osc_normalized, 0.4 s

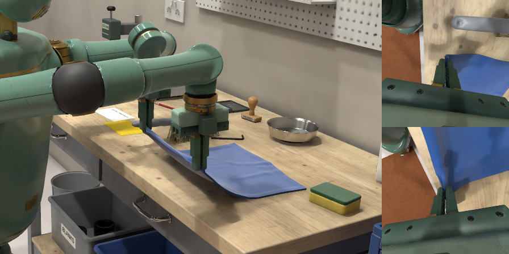R 564 -45 991, 4 2 -100, 78 63 4, 5. L 382 174 989, 2 0 -100, 78 63 1, 4. Camera 786 -1235 1459, -19 93 -31, 97 22 5

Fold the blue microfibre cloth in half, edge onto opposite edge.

[0.008, 0.011, 0.411, 0.020, -0.051, 0.000, 1.00, 0.008, 0.010, 0.410, -0.001, -0.030, 0.000, 1.00]
